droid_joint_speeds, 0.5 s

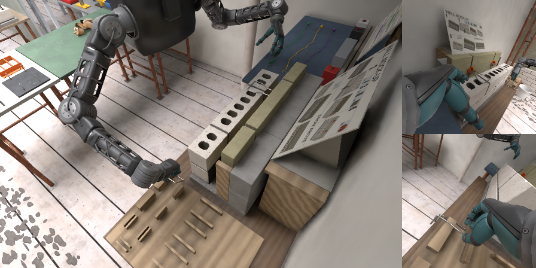R joints 21 54 -33 82 95 -82 -98, 435 -358 813, 0 -1 -100, -24 97 0, 21, tips 15 29 124, 23 65 125, 6 65 125, -10 40 66. L joints -29 34 45 122 103 -86 -5, 323 370 1040, -14 -70 -70, -96 27 -9, 96, tips 15 12 123, 21 -106 124, 4 -106 125, -13 -107 122. Torso joints 400. Base. Camera 905 -542 1672, -50 39 -78, 67 74 -6

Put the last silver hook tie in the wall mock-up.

[0.00, -0.04, -0.02, -0.06, -0.03, 0.02, -0.03, 0.77, 0.000, 0.000, 0.000, 0.000, 0.000, 0.000, 0.000, 0.000, 0.000, 0.000, 0.000, 0.000, 0.00, 0.00, 0.00, 0.00, 0.00, 0.00, 0.00, 0.00, 0.000, 0.000, 0.000, 0.000, 0.000, 0.000, 0.000, 0.000, 0.000, 0.000, 0.000, 0.000, 0.000, 0.000, 0.000, 0.000]
